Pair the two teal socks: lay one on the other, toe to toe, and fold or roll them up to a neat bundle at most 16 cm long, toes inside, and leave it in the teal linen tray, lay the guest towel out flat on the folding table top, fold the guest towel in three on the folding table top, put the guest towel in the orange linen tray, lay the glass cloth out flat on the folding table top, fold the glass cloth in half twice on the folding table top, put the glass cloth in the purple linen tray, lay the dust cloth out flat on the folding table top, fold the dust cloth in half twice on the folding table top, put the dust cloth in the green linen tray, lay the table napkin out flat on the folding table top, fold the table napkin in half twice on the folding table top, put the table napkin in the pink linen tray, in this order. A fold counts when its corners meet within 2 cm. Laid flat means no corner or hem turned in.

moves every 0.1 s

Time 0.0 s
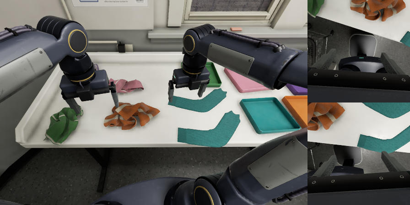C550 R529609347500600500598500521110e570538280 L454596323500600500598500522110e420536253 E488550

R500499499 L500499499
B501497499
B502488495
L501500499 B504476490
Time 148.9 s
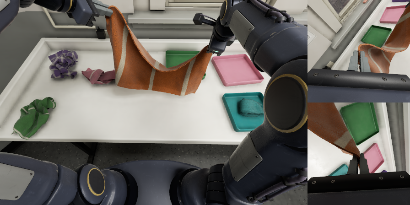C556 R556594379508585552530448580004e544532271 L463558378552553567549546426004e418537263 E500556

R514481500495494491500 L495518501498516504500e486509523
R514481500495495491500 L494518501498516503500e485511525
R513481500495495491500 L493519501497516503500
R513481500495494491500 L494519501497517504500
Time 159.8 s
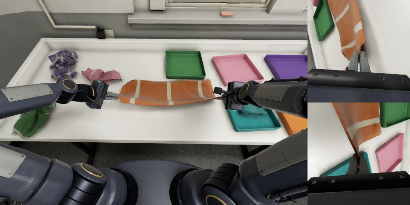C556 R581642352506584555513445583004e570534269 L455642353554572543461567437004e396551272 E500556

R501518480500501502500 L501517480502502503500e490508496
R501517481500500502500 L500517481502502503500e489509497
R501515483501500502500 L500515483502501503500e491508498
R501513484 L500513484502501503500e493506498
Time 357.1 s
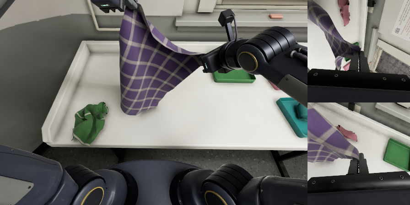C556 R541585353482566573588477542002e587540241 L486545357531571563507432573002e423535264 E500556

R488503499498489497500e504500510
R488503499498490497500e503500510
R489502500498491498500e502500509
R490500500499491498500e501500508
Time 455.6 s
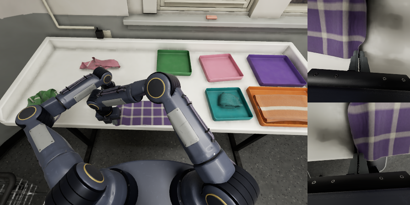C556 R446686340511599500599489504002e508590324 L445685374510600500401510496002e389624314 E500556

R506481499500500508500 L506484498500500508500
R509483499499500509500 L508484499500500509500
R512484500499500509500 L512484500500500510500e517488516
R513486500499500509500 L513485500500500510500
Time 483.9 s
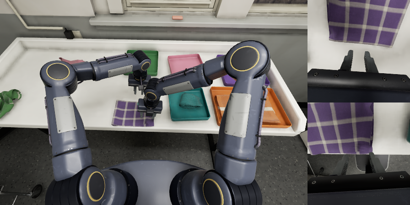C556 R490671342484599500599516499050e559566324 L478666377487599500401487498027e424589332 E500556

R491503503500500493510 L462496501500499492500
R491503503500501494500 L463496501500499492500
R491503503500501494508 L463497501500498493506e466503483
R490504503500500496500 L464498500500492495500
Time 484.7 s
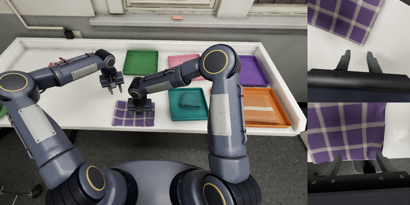C556 R480675347497600500600503498084e544570328 L445665377501600500405501470039e399586317 E500556

R485506505500500499508 L465499493500482501504e483497484
R485506505500500499500 L466499492500481501500
R487505505500500499508 L469499491500482500503
R488505505500500499500 L472499491500482500500
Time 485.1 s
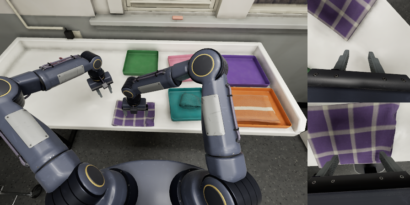C556 R474678349499600500600501498100e538575329 L431665374500600500416500446046e393584310 E500556

R488505504501500499508 L475499491500482500503
R490506503501500499500 L480499492500482500500
R493505502500500499500 L485499491500482500503
R496505501e495510503 L489499490501481500500
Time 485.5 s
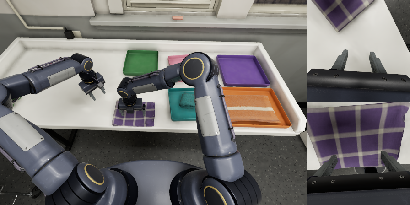C556 R470680350500600500600500498108e533578330 L423665371500600500433501426052e390581304 E500556

R496505500e497509503 L492499490503482499500
R497506499 L493499489504482499500
R498505500 L495499489504482498504e493493485
R499505500 L495499489504482498500e494493485
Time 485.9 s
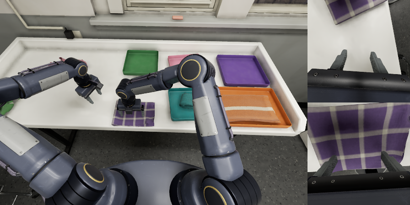C556 R469683351500600500600500498108e532581331 L420665367502600506454506411056e387577298 E500556

R498505500 L496499489504482498500e495491485
R498505499 L496499488505483499500e498489485
R499505500 L497499487505483499505
R500505500 L497499486504482498500
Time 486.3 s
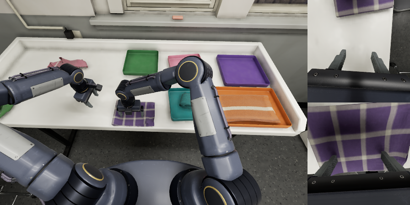C556 R468685351500600500600500498108e530582331 L418664362501599513478513403061e386572292 E500556

R500505500 L498498487504483498500
R500504499 L499499489503486499500
R500503499 L501499493502491499500
L501499496501495499500
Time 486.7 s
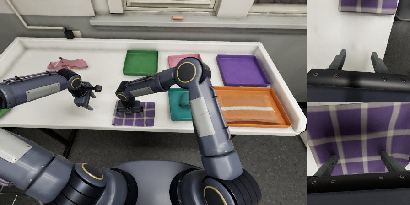C556 R468687351500600500600500498108e530584332 L417664359501599517495517402061e387567287 E500556

R501500499 L501499498
hold
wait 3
R502499499 L502499499
R503498499
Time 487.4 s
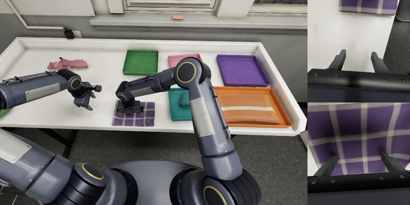C556 R468687351500600500600500498108e530584332 L417664358501598517497517402061e387567287 E500556

L502499499
hold
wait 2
R501500499
R501501499
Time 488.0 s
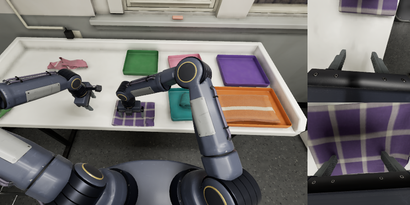C556 R468687351500600500600500498108e530583332 L418664358501598517497517402061e387567287 E500556

R501502499
R501502499
R501502499
R501502499
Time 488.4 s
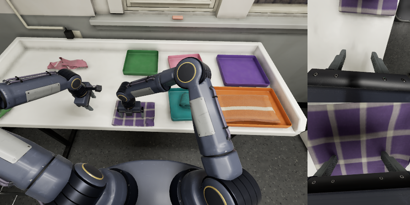C556 R468688351500600500600500498108e530584332 L418664358501598517497517402061e387567287 E500556

hold
R501501499
R501502499
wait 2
R501501498
R501501496
R501501494
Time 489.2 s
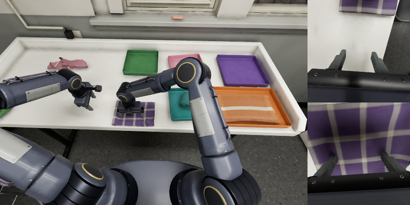C556 R468688351500600500600500498108e530584332 L418664358501598517497517402061e387567287 E500556

R501501491
R501501490
R500501489
R501501489
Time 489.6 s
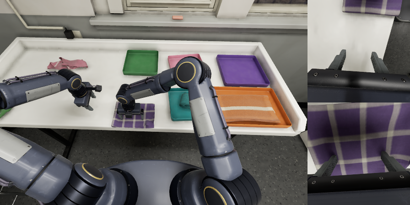C556 R468688348500600500600500498108e529583331 L418664358501598517497517402061e387567287 E500556

R501501488
R501501488
R500501488
R501501488
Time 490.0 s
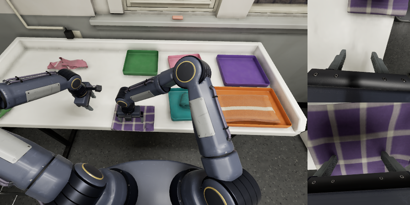C556 R468688344500600500600500498108e528581330 L418664358501598517497517402061e387567287 E500556

R501501488
R501501489
R500501490
R501501492
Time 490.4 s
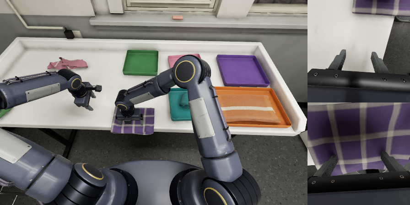C556 R468688340500600500600500498108e527579329 L418664358501598517497517402061e387567287 E500556

hold
R501502497
hold
hold
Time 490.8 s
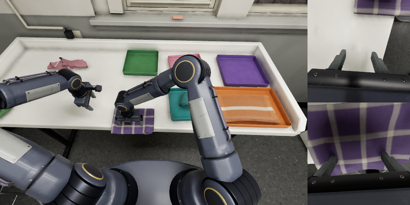C556 R468688339500600500600500498108e527579329 L418664358501598517497517402061e387567287 E500556

hold
hold
hold
hold
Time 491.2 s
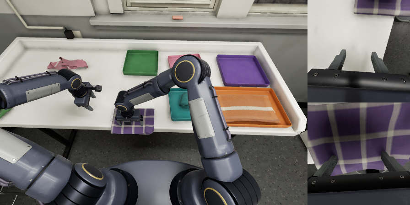C556 R468688339500600500600500498108e527579329 L418664358501598517497517402061e387567287 E500556

hold
hold
R502489498 L513497498503500501500
R504477498500500500497 L525495497505500501500
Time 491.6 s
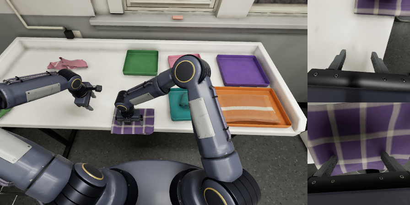C556 R468687339500600500600500498108e528578329 L419664358501598518497519402061e388566287 E500556

R506470499502497499500 L532493496507500500500
R508471499503492498495 L533494496508500500500e508491503
R509474500505487497500 L529495496508500500500
R512480501507485497496 L524496496507499500500
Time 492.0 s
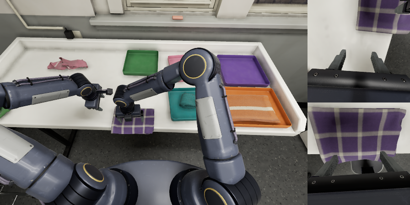C556 R470676339502600504600497508103e531570325 L431662357500596529497529404061e392562288 E500556

R514482502507483496500 L521497494507499499500
R517484503507482496496 L518497493507499500500
R519486504507483496500e513487494 L516497494506500500500
R521487504507483496497e515488494 L515497494506500500500
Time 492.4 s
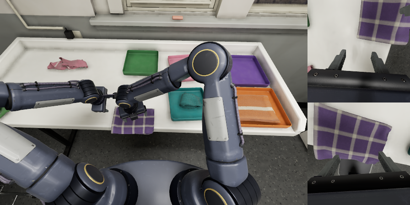C556 R477669341505599516594490532095e535564322 L439661355500593538498538407061e396559289 E500556

R522488505508483496500 L514498494506499500500
R522490504508483496496 L512498494506499500500
R524491505507482496500 L512498494506499500500
R524492506507483496496 L512498494507499500500
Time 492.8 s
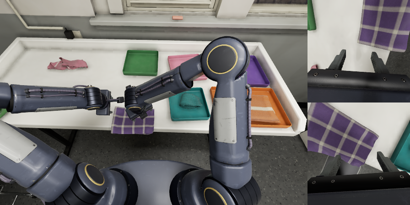C556 R484665342505596526584482550088e542558318 L443661353500589545499545411061e397557290 E500556

R524493506507483496500 L513499495507499500500
R523494505507483496497 L514499496506500500500
R524495504507483496500 L515498496506500500500
R523496503508483496496 L516499497507499500500
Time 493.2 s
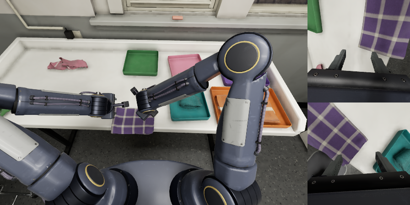C556 R495663346502592538566470569081e549553314 L449660352499584554500554416061e398559293 E500556

R522497503509484494500 L517500497507499500500
R522498503510486492497 L519500498507500500500
R522498503510487491500 L520499498507500500500
R522498503511488490496 L520499498507500500500
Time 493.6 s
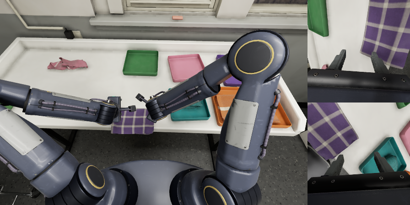C556 R504662347502586550546455576074e552550310 L457661351499579562500562421061e399565301 E500556

R522497503511488490500e503499499 L520500498507500500500
R521498502511488491497 L520500498506500500500
R522498502511488491500 L522499498506500500500
R523499502511488490497 L523499498507500500500
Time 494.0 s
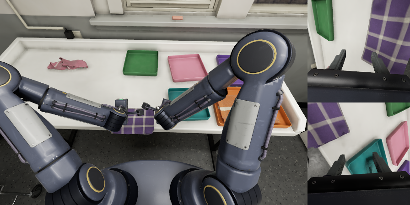C556 R513661349503577564525438574067e553550310 L465661351499573569501569427061e403571311 E500556

R523499502511487490500 L523499498507500500500
R523499502511487490500 L522500497507500500500
R518499502509490493500 L518499498506500500500
R512499501507494495500 L513499498504500500500
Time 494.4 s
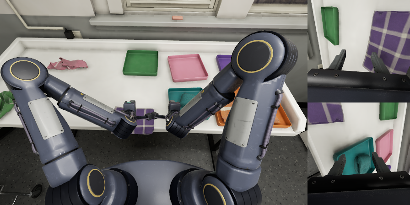C556 R521661350500567575504426567064e555552312 L473661350499566575501575434061e412577322 E500556

R506499500504497497500 L506499499
R502499499501499499503
hold
R500500499
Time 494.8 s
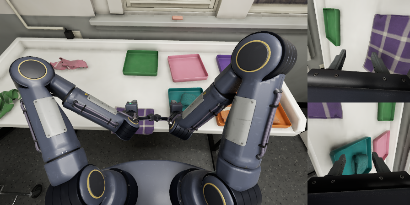C556 R523661350499564577500423564064e556552313 L475660350499565576501576435061e414578323 E500556

hold
R500500499500500500495
hold
hold
R500499499500500500505
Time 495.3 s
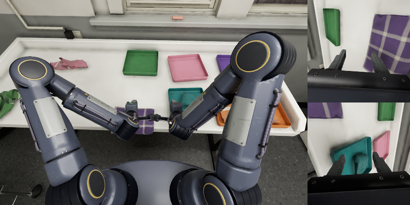C556 R523661350499564576500424564062e556552313 L475661350499565576501576435061e414578323 E500556

hold
L500500499
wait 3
L500499499 B498503499
B491511498
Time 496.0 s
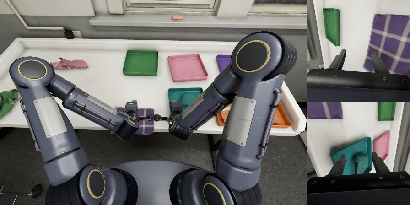C556 R523661350499565576500424565062e555552312 L475661350499565576501576435061e414578323 E500556

B481522496
B472533495
B466542494
B462547493
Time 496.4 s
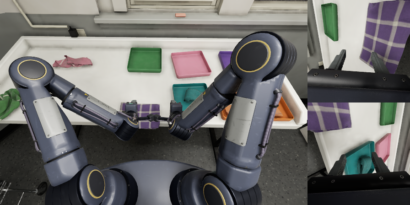C556 R523661350499564577500423564062e555552312 L474660350499565576500576435061e413578323 E500556

B461548492
B464544492
B468538493
L501500500 B475529495
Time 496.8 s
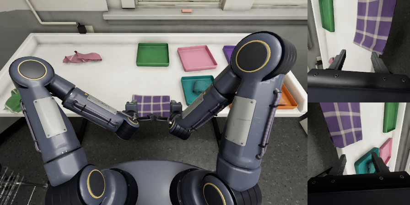C556 R523661350500564576500424564062e556552313 L475661350499565576501576435061e414578324 E500556

Le498504501 B485517498
hold
hold
hold
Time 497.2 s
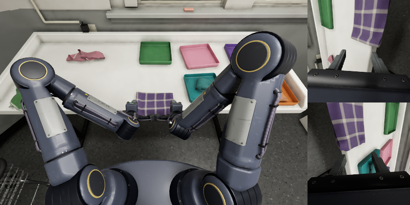C556 R523661350499564576500424564062e556553313 L475661350499565576501576435061e414579324 E500556

hold
hold
hold
hold
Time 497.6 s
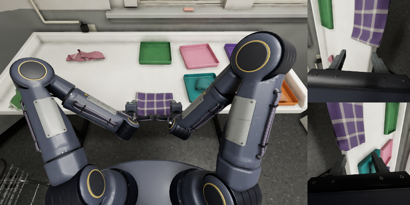C556 R523661350499564576500424564062e556552313 L475661350499565576501576435061e413579324 E500556

R500504499500500500504 L501503499500500500505
R500510499500500500503 L501510499500500500504
R501518499 L500518499
R501523499500500500505 L501523499500500500506
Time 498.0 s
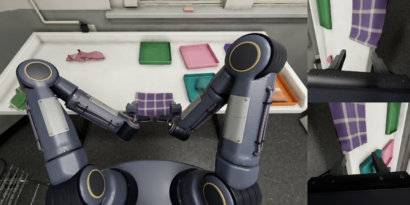C556 R523664350499565576500424565062e554556317 L475664350499565576501576435062e414583326 E500556

R501526499 L501526499
R500526499501500500504 L501527499501500500504
R500526499 L500527499
R501525499 L501526499
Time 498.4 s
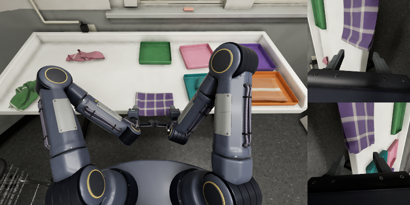C556 R523676350500564577500423564069e550569327 L475676350499564577501577436069e417594331 E500556

R501520499 L501521499e501523506
R501514499 L501515499
R500506499 L500507498
R500502499500500500504
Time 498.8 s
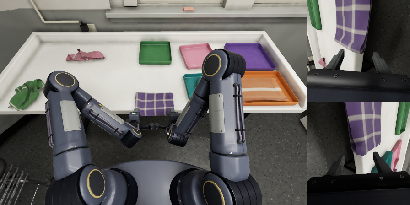C556 R523682350500564577500423564069e549575331 L475683350499564577501577436069e418601333 E500556

R500500499
hold
hold
R501499499500500500497
hold
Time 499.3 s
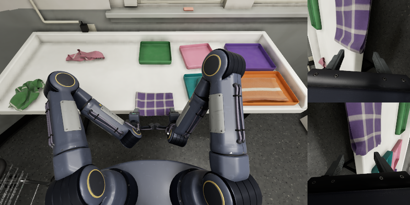C556 R523682350500564577500423564073e549576331 L475682350499564577501577436069e418601333 E500556

hold
hold
hold
hold
R499500500
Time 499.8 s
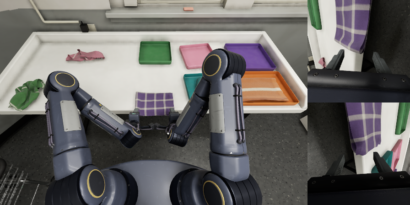C556 R523682350500564577500423564070e549575331 L475682350499564577501577436069e418601333 E500556

hold
R499500499
hold
hold
R501504501500500500503 L501504501500500500503
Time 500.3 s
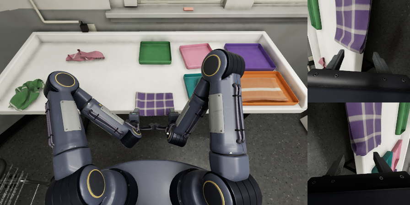C556 R523683350500564577500423564070e549576331 L475682350499564577501577436069e418601333 E500556

R502509504500499500507 L501509503500500500508
R503513507 L502513506
R503514509500500499511 L502514508500501500506
R502512510 L501512510
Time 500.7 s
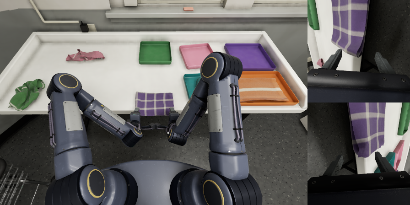C556 R524687353499564577500423564081e549580333 L476687353500564577500577436081e418604334 E500556

R501509511 L500509512
R501507513 L501507514499500500500
R501505514500500500503 L501505516499500500503
R500504515 L500503518
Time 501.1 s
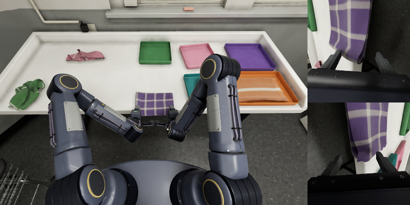C556 R524691359500564577499423564084e550582334 L476691359500565576500576435084e418605334 E500556

R500501516e501497499 L500501518
R500499517e502494498 L500498518
R500495515500499501492e503492497 L500495515501500500492
R501490508e503489496 L500491508
